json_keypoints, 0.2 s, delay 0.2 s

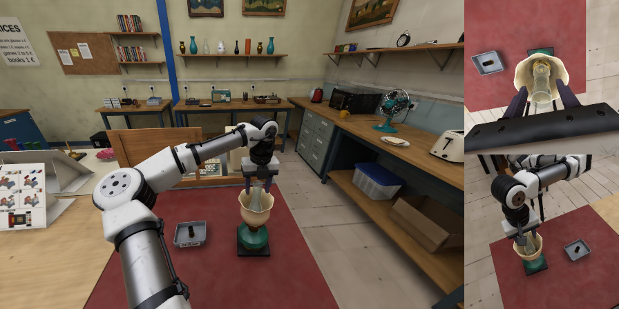R 690 -146 1111, 0 0 -100, 0 -100 0, 57. Base. Camera 260 -10 1496, 87 -10 -49, -11 -99 0
{"arm": {"points": [689.9, -146.1, 1230.7, 690.2, -107.1, 1110.8, 690.0, -184.3, 1110.6]}, "base": [0.0, 0.0, 0.000]}

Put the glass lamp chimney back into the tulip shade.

{"arm": {"points": [688.3, -144.9, 1277.1, 688.6, -104.7, 1157.2, 688.4, -184.4, 1157.0]}}
